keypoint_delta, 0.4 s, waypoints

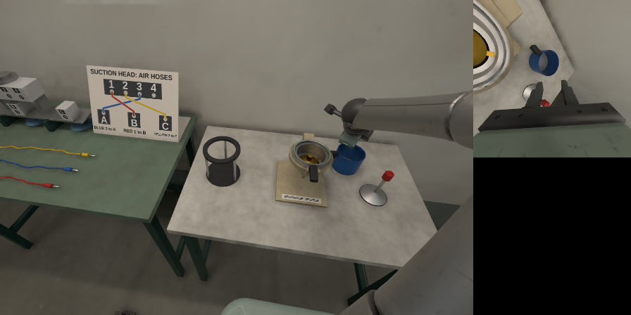R 402 509 574, 43 77 47, 53 -64 56, 37. Base. Camera 1506, 0 73 68, 100 0 0

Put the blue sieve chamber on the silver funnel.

R549527506470497526508501493 B500500500
